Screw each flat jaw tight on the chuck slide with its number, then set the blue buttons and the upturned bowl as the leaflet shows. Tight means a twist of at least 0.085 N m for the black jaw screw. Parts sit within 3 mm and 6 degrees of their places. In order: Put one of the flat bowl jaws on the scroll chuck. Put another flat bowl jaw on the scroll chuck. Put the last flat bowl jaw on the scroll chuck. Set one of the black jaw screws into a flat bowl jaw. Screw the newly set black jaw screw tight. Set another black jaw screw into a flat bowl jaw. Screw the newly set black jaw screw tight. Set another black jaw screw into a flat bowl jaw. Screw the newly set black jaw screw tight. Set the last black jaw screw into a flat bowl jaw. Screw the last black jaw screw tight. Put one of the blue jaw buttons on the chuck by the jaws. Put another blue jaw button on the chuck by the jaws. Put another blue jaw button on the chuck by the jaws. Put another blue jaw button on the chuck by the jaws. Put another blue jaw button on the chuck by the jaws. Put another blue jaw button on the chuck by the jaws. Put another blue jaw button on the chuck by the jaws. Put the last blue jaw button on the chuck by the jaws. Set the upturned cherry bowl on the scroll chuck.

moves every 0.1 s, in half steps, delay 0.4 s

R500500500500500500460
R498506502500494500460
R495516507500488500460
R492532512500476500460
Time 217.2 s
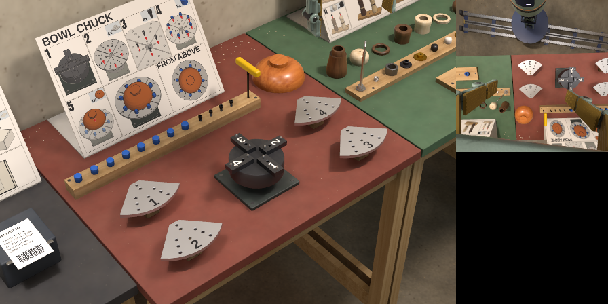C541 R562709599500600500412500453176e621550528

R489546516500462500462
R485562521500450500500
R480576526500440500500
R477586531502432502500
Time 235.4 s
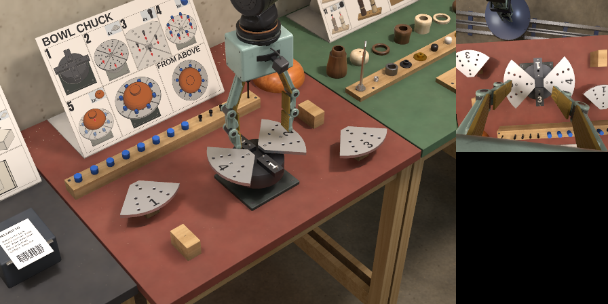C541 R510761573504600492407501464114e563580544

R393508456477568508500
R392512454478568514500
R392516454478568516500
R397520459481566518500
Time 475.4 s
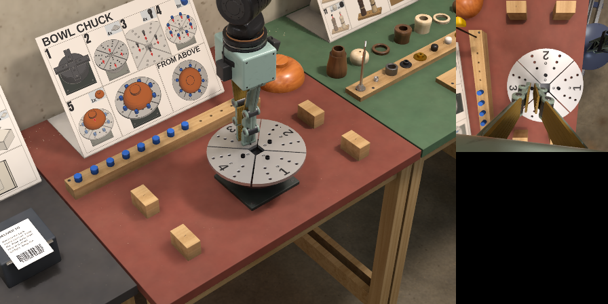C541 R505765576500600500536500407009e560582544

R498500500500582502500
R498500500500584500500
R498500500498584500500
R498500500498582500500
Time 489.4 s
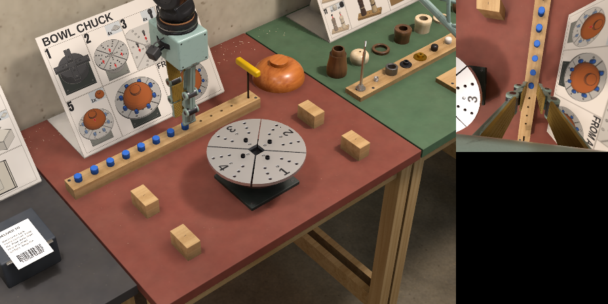C541 R470776609499600500439500579029e541611562

hold
hold
hold
R500498500
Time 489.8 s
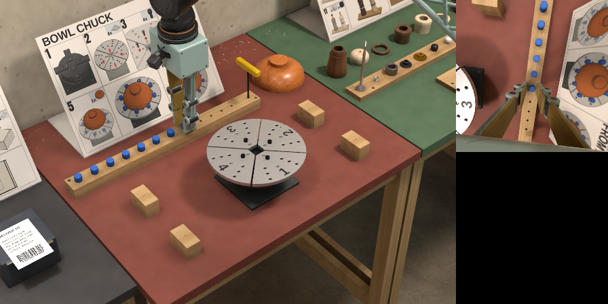C541 R469780608499600500439500579026e540613562

R500486500
R503468495
R514446485
R528432473
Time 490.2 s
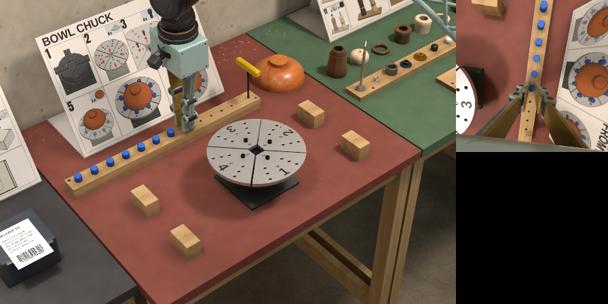C541 R470780608499600500439500579017e540612562

R551430454
R570442439
R583456428
R587464428
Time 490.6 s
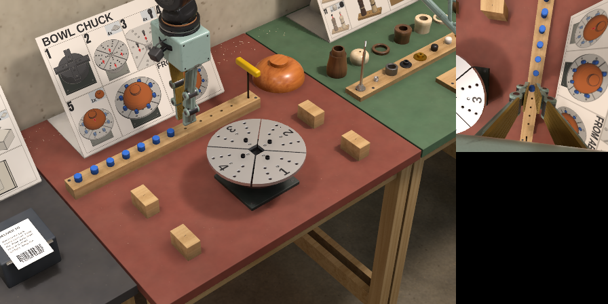C541 R472770605498600500439499579017e545604558

R588474425
R590480423
R592488423
R592496421
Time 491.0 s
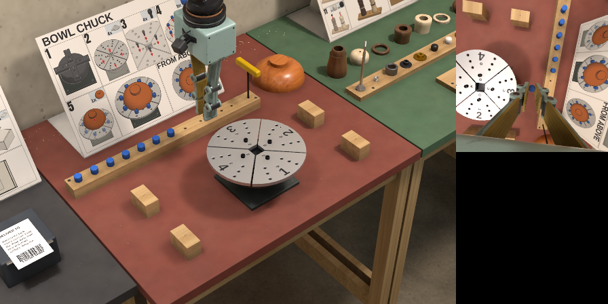C541 R488760592497600502439497579017e557587549

R591502419
R590506421
R583510430
R571516441
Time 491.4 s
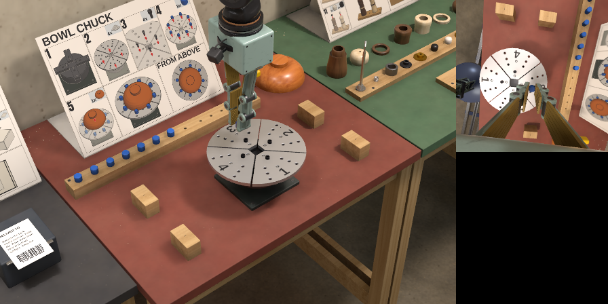C541 R508757576497600501439497579017e567576540

R550520459
R528520477
R512514490
hold
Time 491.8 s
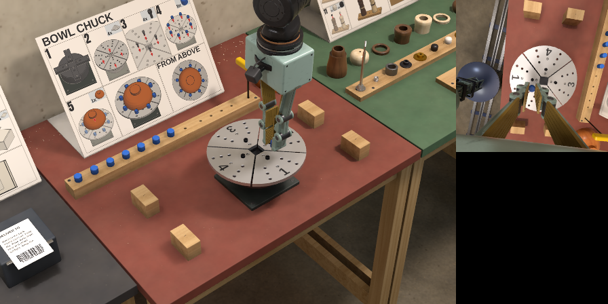C541 R525759561497600501439497579017e573569533

hold
hold
hold
hold
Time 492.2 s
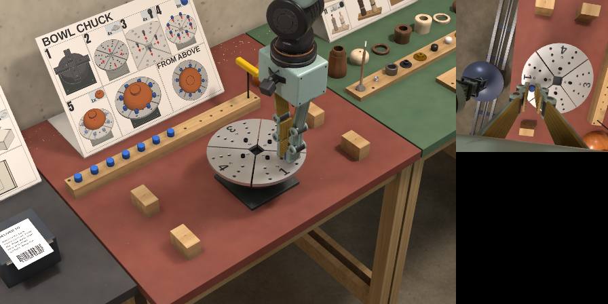C541 R529762558499600500439500579017e572570533

hold
R500500502
R501504504
R503506504
R502508502
R500508502
R500512500
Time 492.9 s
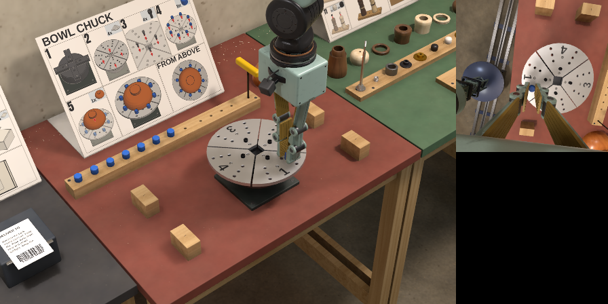C541 R529762558499600500439500579017e572570534

R500510500
hold
R500500500
hold
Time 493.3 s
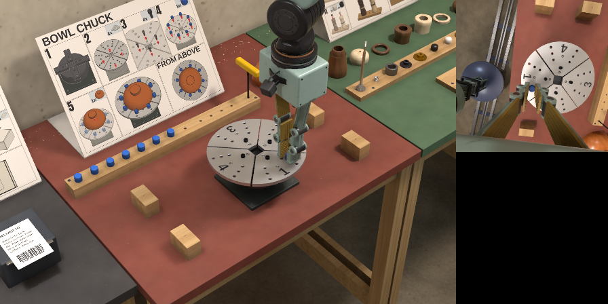C541 R529763559499600500439500579017e570571535

hold
hold
hold
hold
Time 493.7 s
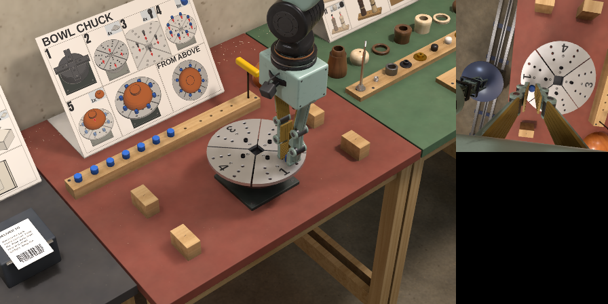C541 R529764559499600500439500579017e570572535

R500500500500500500515
R500500500500500500512
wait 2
R500496500
R500484500
R493474507
